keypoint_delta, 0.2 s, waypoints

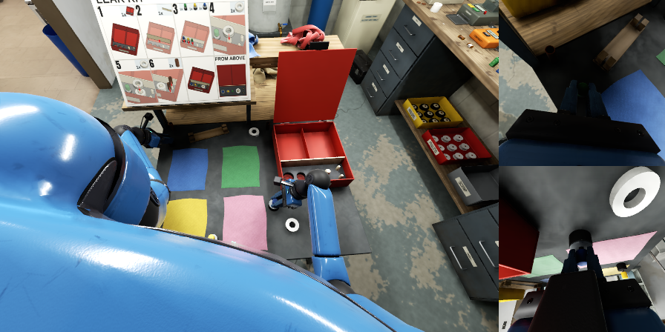R 103 774 280, -50 87 0, -1 0 -100, 21. L -380 772 591, 40 76 51, 79 0 -62, 20. Base. Head 26 60. Camera 825, 0 87 50, 100 0 0

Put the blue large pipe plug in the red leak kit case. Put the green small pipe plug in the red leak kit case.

R500497500500500480500500521 L500495498485500512516500488 B500500500 E499500
